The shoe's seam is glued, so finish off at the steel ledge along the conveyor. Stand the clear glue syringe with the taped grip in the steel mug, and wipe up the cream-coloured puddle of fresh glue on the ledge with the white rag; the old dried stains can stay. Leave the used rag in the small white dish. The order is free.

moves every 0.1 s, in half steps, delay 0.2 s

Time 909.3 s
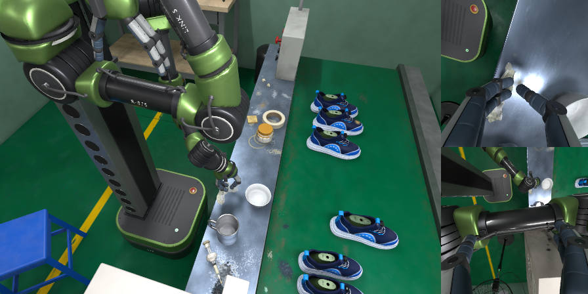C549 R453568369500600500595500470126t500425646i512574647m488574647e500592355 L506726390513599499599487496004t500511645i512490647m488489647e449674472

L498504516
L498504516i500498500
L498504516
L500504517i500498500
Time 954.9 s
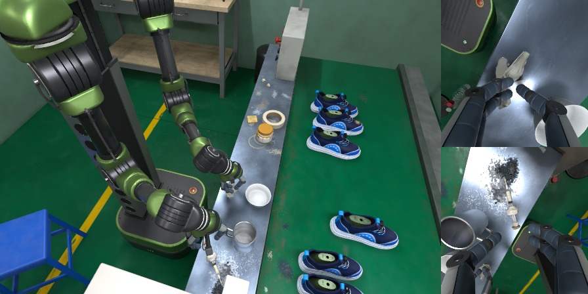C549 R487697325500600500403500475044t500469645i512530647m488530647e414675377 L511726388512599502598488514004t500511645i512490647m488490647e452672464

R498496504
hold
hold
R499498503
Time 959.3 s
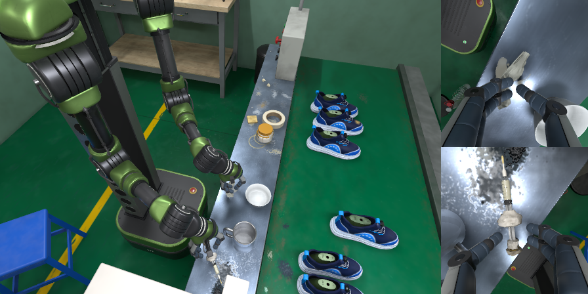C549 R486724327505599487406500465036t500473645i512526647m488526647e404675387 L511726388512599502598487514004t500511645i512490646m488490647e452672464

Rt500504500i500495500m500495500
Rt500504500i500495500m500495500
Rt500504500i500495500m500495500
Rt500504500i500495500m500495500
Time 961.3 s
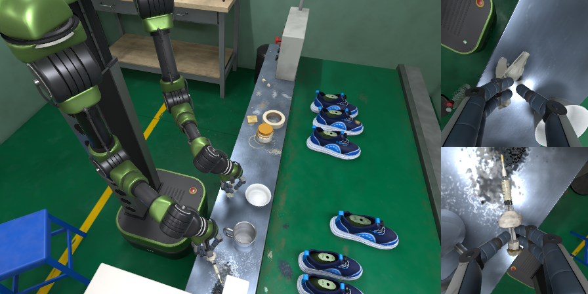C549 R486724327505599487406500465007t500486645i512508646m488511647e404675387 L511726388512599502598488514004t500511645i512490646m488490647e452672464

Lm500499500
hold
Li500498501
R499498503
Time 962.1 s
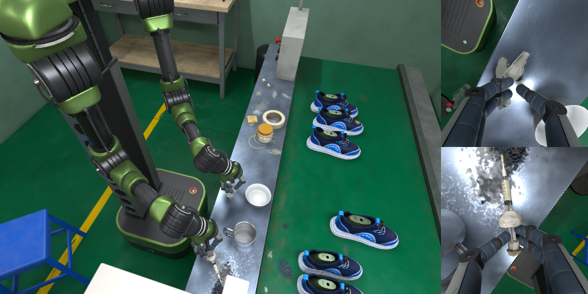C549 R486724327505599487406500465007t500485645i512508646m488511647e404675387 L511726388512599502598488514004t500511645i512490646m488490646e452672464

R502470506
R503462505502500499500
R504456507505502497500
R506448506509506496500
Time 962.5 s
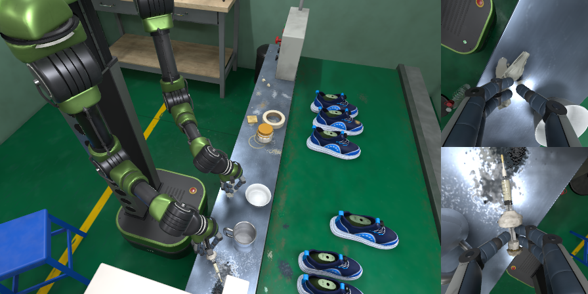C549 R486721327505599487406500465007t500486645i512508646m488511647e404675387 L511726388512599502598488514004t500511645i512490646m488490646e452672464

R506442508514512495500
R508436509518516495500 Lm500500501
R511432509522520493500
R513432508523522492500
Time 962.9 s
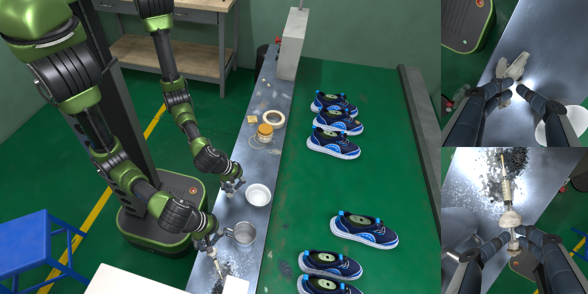C549 R487713328506599491405503468007t500486645i512508646m488511647e405675386 L511726388512599502598488514004t500511645i512490646m488490646e452672464

R513432508525524490500
R516434509529524490500
R516434509531526489500
R517436510534528489500 Lm500499500
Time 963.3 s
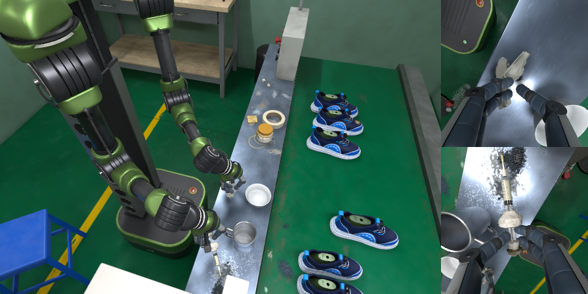C549 R489703330510599503403511480007t500486645i512508646m488511647e408675383 L511726388512599502598488514004t500511645i512490647m488490647e452672464

R517438510534528489500
R519440511534530489500
R519444511535530488500
R521446510536532485500
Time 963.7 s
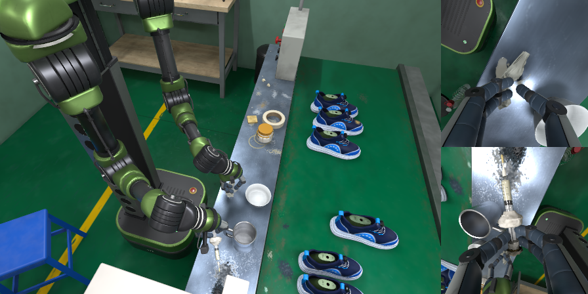C549 R492693331518597518402518498007t500486645i512508646m488511647e411675380 L511726388512599502598488514004t500511645i512490647m488490647e452672464

R521450510536532485500
R521452510537534487500 Lm500499500
R524454510537534487500
R524456510539534486500
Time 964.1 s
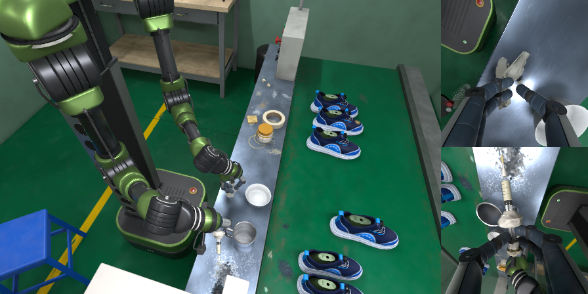C549 R495685333528590533405523518007t500486645i512508646m488511647e413675378 L511726388512599502598488514004t500511645i512490647m488490647e452672464

R526460509539534486500
R524464508539534486500
R527466508537532487500
R527470508536532485500
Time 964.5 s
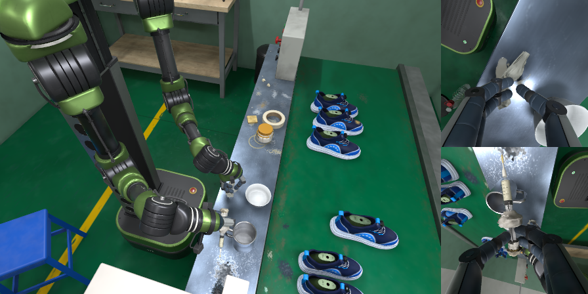C549 R500678335541580544412524540007t500486645i512508646m488511647e412675378 L511726388512599502598488514004t500511645i512490647m488490646e452672464

R527472508534532486500
R529476507534532486500
R528478505533530488500
R529482504533530488500
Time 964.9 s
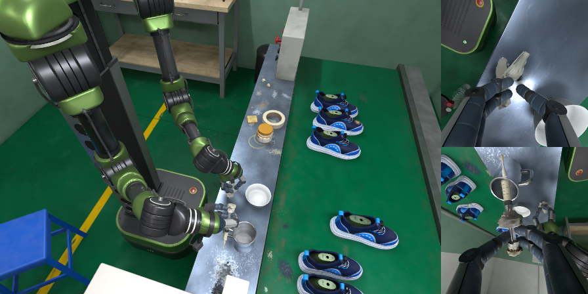C549 R504673336555567550422520559007t500486645i512508646m488511647e411675380 L511726388512599502598488514004t500511645i512490647m488490646e452672464

R529486504531528489500
R532490505531526489500
R531492503528524491500
R531494503525522490500
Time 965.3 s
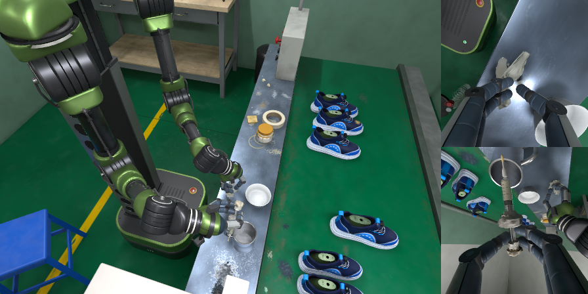C549 R509670336566554551433512573007t500486645i512508646m488511647e409675382 L511726388512599502598488514004t500511645i512490647m488490646e452672464

R528498503520520491500 Li500499501
R524500500517516493500
R521502503514512495500
R518504502509510496500
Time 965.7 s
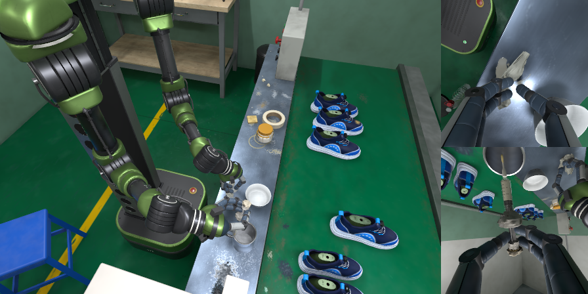C549 R515670336575544550443505582007t500486645i512508646m488511647e408675383 L511726388512599502598488514004t500511645i512490647m488490646e452672464

R514504500508508497500
R510502500506506498500
R507500500
R504500502502502499500
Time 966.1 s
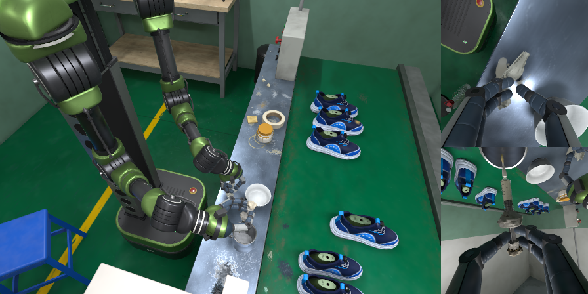C549 R518670336578540548447501585007t500486645i512508646m488511647e408675383 L511726388512599502598488514004t500511645i512490647m488490646e452672464

R502500503502502499500
hold
hold
Lm500500501
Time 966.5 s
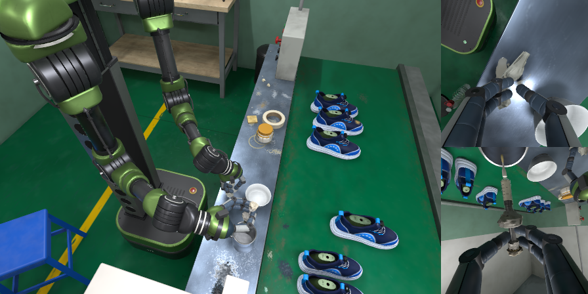C549 R518670336579539548448500586007t500486645i512508646m488511647e408675383 L511726388512599502598488514004t500511645i512490647m488490646e452672464

hold
hold
R498502501 Li500498501
R498506501
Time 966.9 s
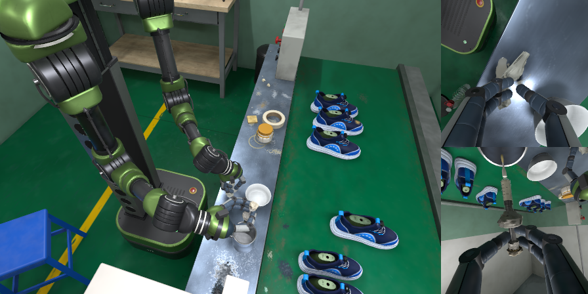C549 R519670336579538548448500586007t500486645i512508646m488511647e408675384 L511726388512599502598488514004t500511645i512490647m488490647e452672464

R498516501 Lm500499500
R498526501
R498536501
R498544501
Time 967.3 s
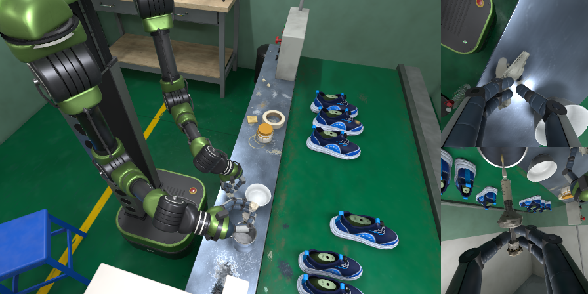C549 R518672336579538548449500586007t500486645i512508646m488511647e407675384 L511726388512599502598488514004t500511645i512490647m488490647e452672464

R498552501498500501500
R498554501 Lm500499500
R498556501
R498556501
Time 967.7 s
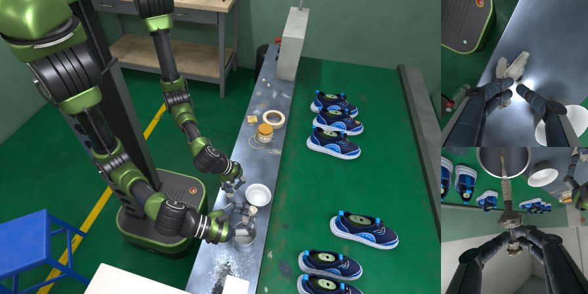C549 R518679336579539548448500586007t500486645i512508646m488511647e406675385 L511726388512599502598488514004t500511645i512490647m488490647e452672464

R499554503
R499554503
R499548503
R498540501
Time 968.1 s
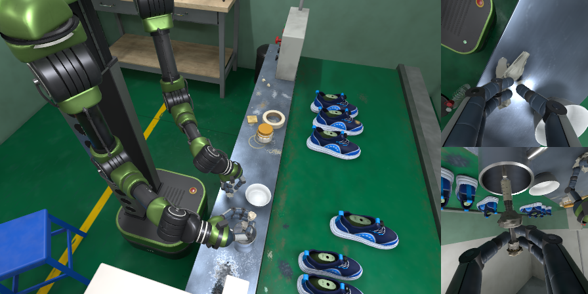C549 R518688336579539548448500586007t500486645i512508646m488511647e405675386 L511726388512599502598488514004t500511645i512490647m488490647e452672464

R498530501
R498520501
hold
hold
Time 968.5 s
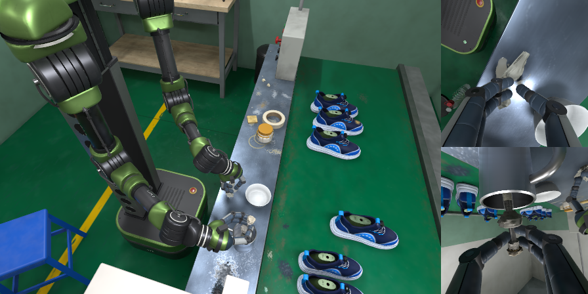C549 R518694336579539548448500586007t500486645i512508646m488511647e405675386 L511726388512599502598488514004t500511645i512490647m488490647e452672464

hold
R499500503
hold
hold
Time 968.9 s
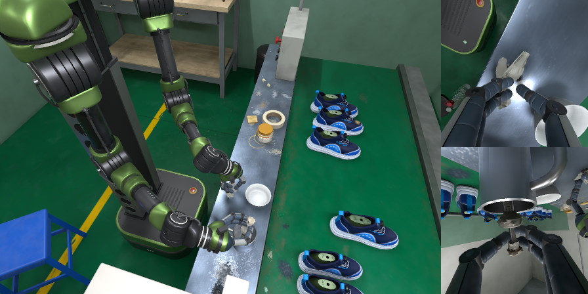C549 R518695336579539547448500586007t500486645i512508646m488511647e405675386 L511726388512599502598488514004t500511645i512490647m488490647e452672464

R498500501
R498506501
R498510501
R499512503
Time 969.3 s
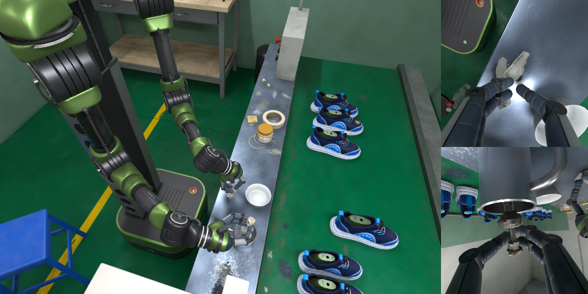C549 R518696336579539547448500586007t500486645i512508646m488511647e405675386 L511726388512599502598488514004t500511645i512490647m488490647e452672464

R499510503
R499510503
R498508501
R498508501
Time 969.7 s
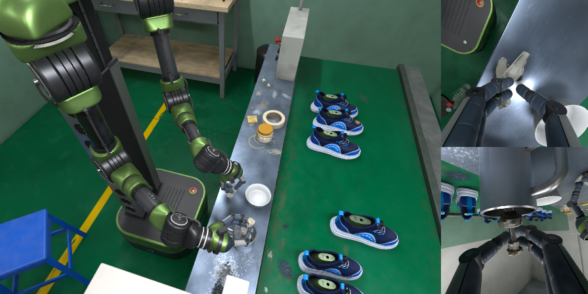C549 R518697336579539547449500586007t500486645i512508646m488511647e405675386 L511726388512599502598488514004t500511645i512490647m488490647e452672464

hold
R499504503
R499504503 Li500498500
hold
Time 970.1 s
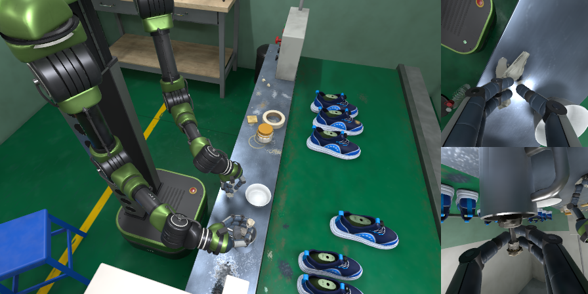C549 R518699336579539548448500586007t500486645i512508646m488511647e405675386 L511726388512599502598488514004t500511645i512490647m488490647e452672464

R498504501 Lm500500499
Li500498501m500500499
R498504501 Lm500500501
Lm500500501
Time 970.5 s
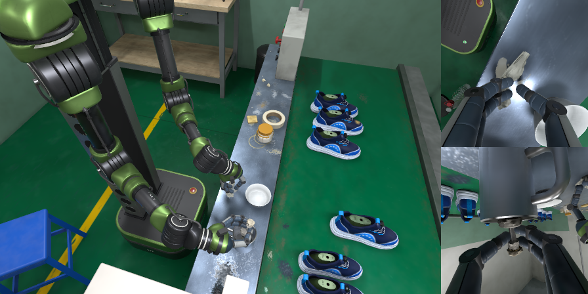C549 R518700336579539548448500586007t500486645i512508646m488511647e405675386 L511726388512599502598488514004t500511645i512490646m488490646e452672464

R499504503
hold
R499504503
R498504501
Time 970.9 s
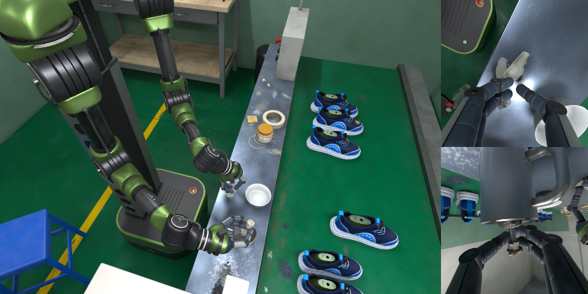C549 R518700336579539547448500586007t500486645i512508646m488511647e405675386 L511726388512599502598487514004t500511645i512490646m488490647e452672464

R498504501
R498498501 L498498501
Lm500499500
hold
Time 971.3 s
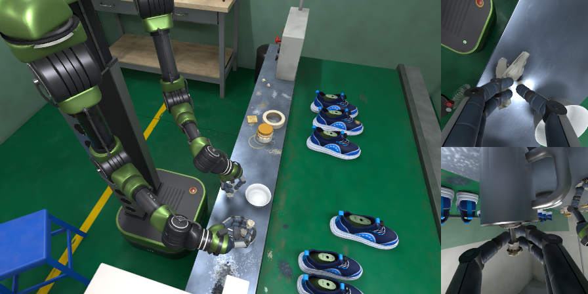C549 R518701336579539547448500586007t500486645i512508646m488511647e405675386 L511726388512599502598487514004t500511645i512490646m488490647e452672464

Li500499501
L499500503
Li500499501
hold
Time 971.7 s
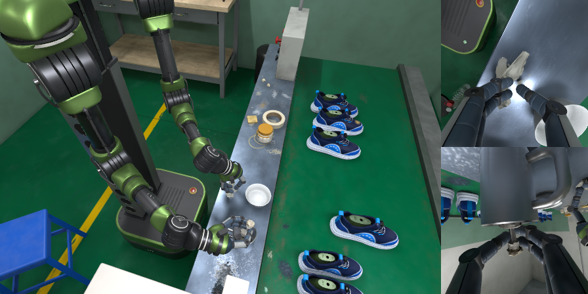C549 R518701336579539547448500586007t500486645i512508646m488511647e405675386 L511726388512599502598487514004t500511645i512490647m488490647e452672464

Li500499501
hold
hold
hold
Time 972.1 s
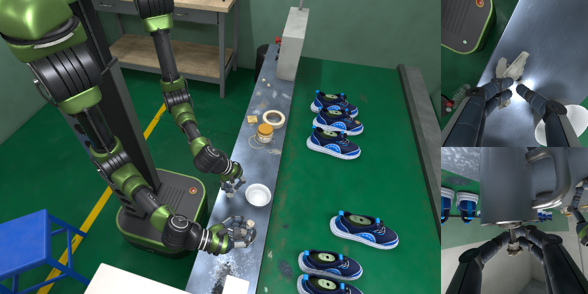C549 R518701336579539547448500586007t500486645i512508646m488511647e405675386 L511726388512599502598487514004t500511645i512490647m488490647e452672464

hold
Rt500505499i500497499m500494498
Rt500501500i500499500m500498500
Rt500499500i500501500m500501500
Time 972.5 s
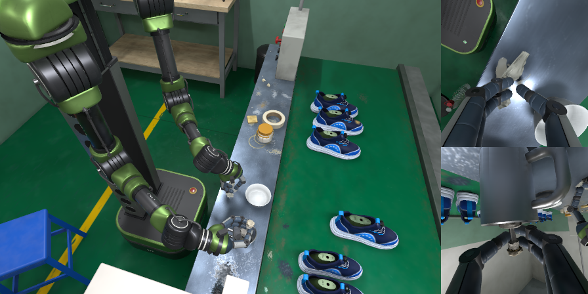C549 R518701336579539547448500586007t500486645i512508646m488511647e405675386 L511726388512599502598488514004t500511645i512490647m488490647e452672464

Rt500498500i500502500m500502500
Rt500497499i500504499m500504499 Li500499500
Rt500496500i500506500m500505500
Rt500495500i500509500m500506500
